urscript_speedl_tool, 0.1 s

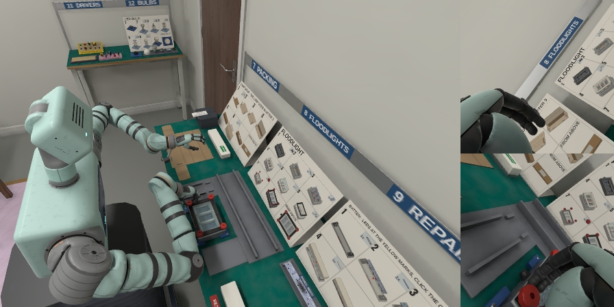R -140 863 647, 0 100 0, 86 0 51, 22, tips 5 22 104, 16 55 105, 3 58 105. L -111 752 885, 71 64 29, -65 76 -8, 37, tips 13 -14 105, 18 -63 105, 3 -64 105. Base. Camera 920, 3 67 74, 100 -4 0

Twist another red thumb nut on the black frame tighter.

speedl(in_tool([0.000, 0.000, 0.000, 0.00, 0.00, 0.00]), a=5) # right
rq_move(149) # right
set_thumb([0.031, -0.084, 0.011]) # right
set_index([0.005, 0.079, 0.001]) # right
set_middle([0.000, 0.065, -0.001]) # right
speedl(in_tool([0.000, 0.000, 0.000, 0.00, 0.00, 0.00]), a=5) # left
rq_move(140) # left
set_thumb([0.000, 0.000, 0.000]) # left
set_index([0.000, 0.000, 0.000]) # left
set_middle([0.000, 0.000, 0.000]) # left
set_base([0.000, 0.000, 0.00])
